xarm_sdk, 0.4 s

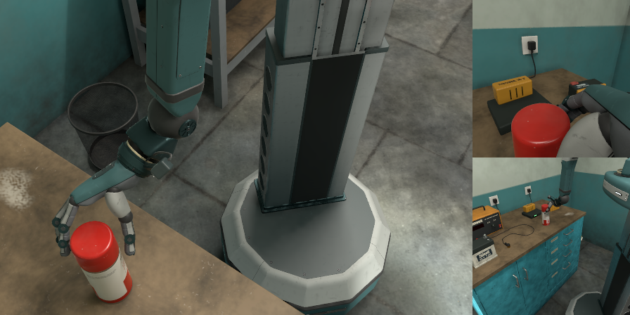R 399 -523 138, 64 -15 -76, -17 -98 6, 81, tips 15 -2 124, 21 94 126, 4 93 125. Camera 795 -375 861, -59 10 -80, 18 98 0
arm.set_servo_cartesian([399.2, -522.8, 138.4, 175.6, -40.7, -6.8])
arm.set_gripper_position(716)
arm.move_thumb(15.3, -2.5, 124.4)
arm.move_index(21.3, 93.7, 125.8)
arm.move_middle(3.5, 93.2, 124.9)

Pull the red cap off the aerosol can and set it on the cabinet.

arm.set_servo_cartesian([400.8, -521.1, 155.4, 179.6, -39.1, -9.9])
arm.set_gripper_position(700)
arm.move_thumb(15.3, -0.5, 124.4)
arm.move_index(21.3, 94.3, 125.7)
arm.move_middle(4.0, 93.5, 125.8)
